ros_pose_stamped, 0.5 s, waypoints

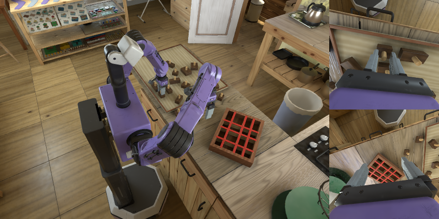R 392 -160 336, 0 0 -100, 0 100 0, 94. L 362 297 60, 0 0 -100, -10 99 0, 34. Base. Camera -23 -688 1067, 25 61 -75, 92 -39 0
right_pose: {position: {x: 0.3920, y: -0.1603, z: 0.3362}, orientation: {x: 0.000, y: 1.000, z: 0.001, w: 0.000}}
right_gripper: {position: 0.0940}
left_pose: {position: {x: 0.3622, y: 0.2971, z: 0.0600}, orientation: {x: -0.051, y: 0.999, z: 0.001, w: 0.000}}
left_gripper: {position: 0.0338}
base: {forward: 0.0000, left: 0.0000, turn_left: 0.000}

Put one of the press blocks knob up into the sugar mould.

right_pose: {position: {x: 0.3919, y: -0.1603, z: 0.3365}, orientation: {x: 0.000, y: 1.000, z: 0.000, w: 0.000}}
left_pose: {position: {x: 0.3624, y: 0.2972, z: 0.0601}, orientation: {x: -0.049, y: 0.999, z: 0.000, w: -0.001}}
left_gripper: {position: 0.0156}
